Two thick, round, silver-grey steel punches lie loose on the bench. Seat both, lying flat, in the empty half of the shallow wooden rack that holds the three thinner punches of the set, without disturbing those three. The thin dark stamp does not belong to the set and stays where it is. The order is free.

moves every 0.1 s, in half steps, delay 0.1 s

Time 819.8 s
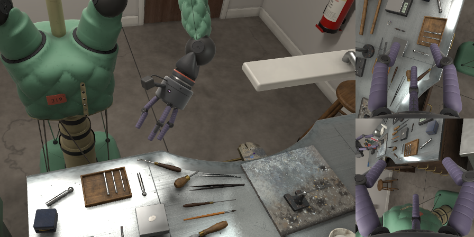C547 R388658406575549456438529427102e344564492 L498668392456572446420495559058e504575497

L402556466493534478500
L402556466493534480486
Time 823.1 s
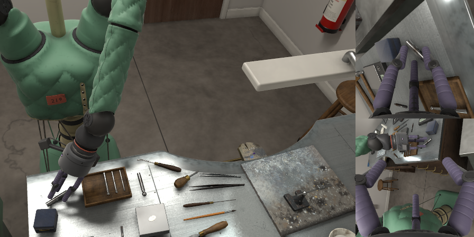C547 R388658406575549456438529427102e344564492 L442709370457581460471529591031e483598456

hold
hold
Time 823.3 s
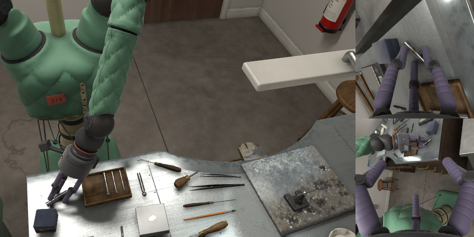C547 R388658406575549456438529427102e344564492 L441711370457581460471529591031e483600455

L502496502500500500490
L502496502500500500480
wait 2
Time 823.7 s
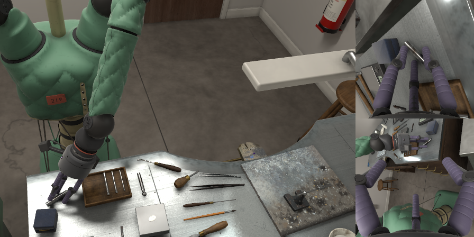C547 R388658406575549456438529427102e344564492 L442711369457581460471529591031e483600455

hold
hold
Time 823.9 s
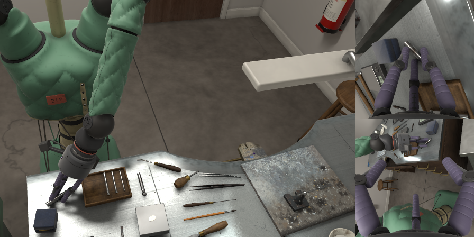C547 R388658406575549456438529427102e344564492 L442711370457581460471529591020e483600455

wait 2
L500494502
L500484502500498500500
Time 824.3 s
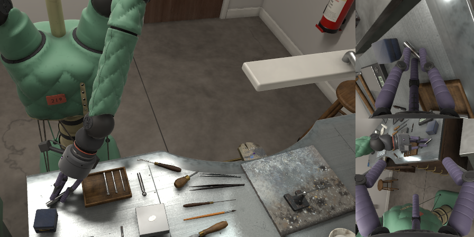C547 R388658406575549456438529427102e344564492 L442711370457581460471529591019e483600455

L502472502500496500500
L502466502500488502500
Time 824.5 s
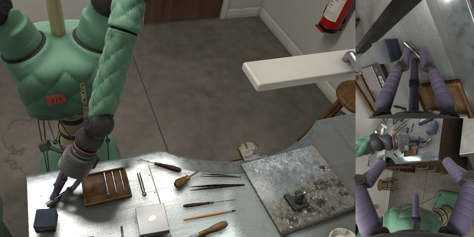C547 R388658406575549456438529427102e344564492 L441710369457581460471529591019e483599455

L504466504500478506500
L508468505501468508500
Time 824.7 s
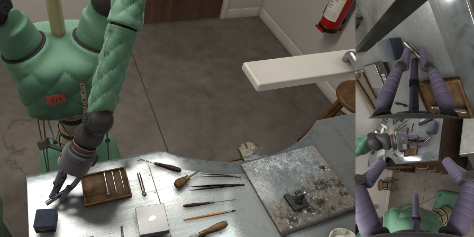C547 R388658406575549456438529427102e344564492 L442707369458581459468529590019e482597456

L512468507501462510500
L518470507501460510500
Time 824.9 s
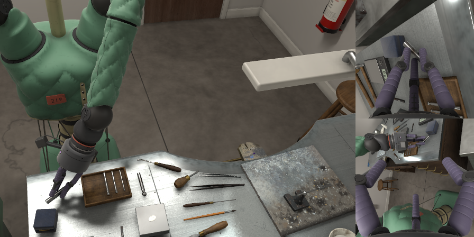C547 R388658406575549456438529427102e344564492 L442705370460580455459528587019e482595458

L523476510503460510500
L529484512503462510500
